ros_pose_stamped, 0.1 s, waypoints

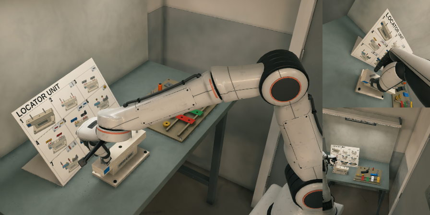R 640 259 107, 6 -26 -96, 99 -6 8, 16, tips 22 39 177, 22 90 178, 9 62 97, -14 57 85, -31 57 78. Camera -33 748 882, 52 -62 -58, -76 -65 0
pose: {position: {x: 0.6398, y: 0.2593, z: 0.1074}, orientation: {x: 0.726, y: 0.674, z: -0.065, w: 0.118}}
gripper: {position: 0.0156}
thumb: {thumb_x: 0.0217, thumb_y: 0.0394, thumb_z: 0.1765}
index: {index_x: 0.0218, index_y: 0.0902, index_z: 0.1778}
middle: {middle_x: 0.0091, middle_y: 0.0624, middle_z: 0.0966}
ring: {ring_x: -0.0138, ring_y: 0.0574, ring_z: 0.0855}
little: {little_x: -0.0309, little_y: 0.0568, little_z: 0.0777}

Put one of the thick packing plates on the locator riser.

gripper: {position: 0.0164}
thumb: {thumb_x: 0.0211, thumb_y: 0.0397, thumb_z: 0.1765}
index: {index_x: 0.0214, index_y: 0.0921, index_z: 0.1778}
middle: {middle_x: 0.0091, middle_y: 0.0644, middle_z: 0.1016}
ring: {ring_x: -0.0141, ring_y: 0.0571, ring_z: 0.0882}
little: {little_x: -0.0309, little_y: 0.0568, little_z: 0.0817}
